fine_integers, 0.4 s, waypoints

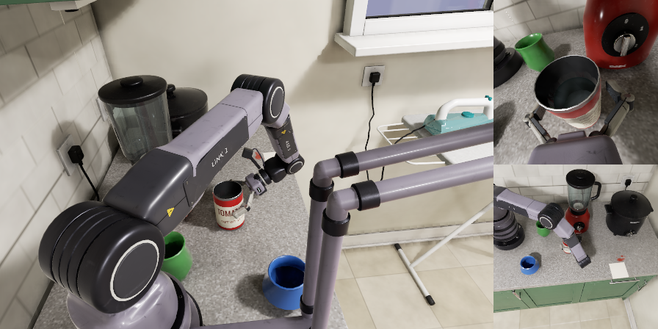R 377 -120 64, -27 87 -42, 95 30 0, 92. Camera -241 -148 610, 82 -4 -57, -8 -100 -5
37695,-11966,6436,-12421,-16905,-7941,9200

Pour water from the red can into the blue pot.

37604,-11821,6197,-12444,-16913,-7940,9200
